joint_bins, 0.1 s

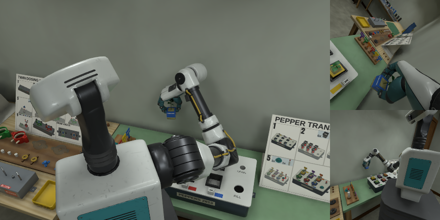R joints 29 37 110 69 -101 -43, 488 -308 223, 16 -8 -98, 41 91 0, 34, tips 15 21 124, 24 70 125, 7 70 126, -10 42 56, -22 42 51. Torso joints 424. Base. Camera -439 -34 997, 75 -20 -63, -30 -95 -6

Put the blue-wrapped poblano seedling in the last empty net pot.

128 130 127 131 128 127 50 128 128 128 128 128 128 128 128 128 128 128 128 128 128 128 128 128 128 128
